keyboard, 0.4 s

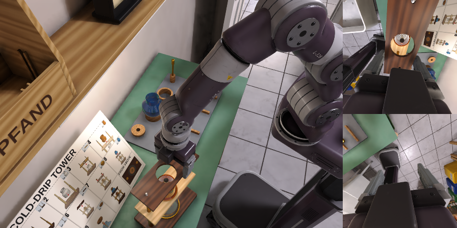R 448 681 937, 0 100 0, 67 0 74, 94. L 16 672 351, 0 100 1, -79 0 62, 80. Base. Camera 959, 1 79 61, 100 -1 0

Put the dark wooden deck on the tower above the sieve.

L> z14
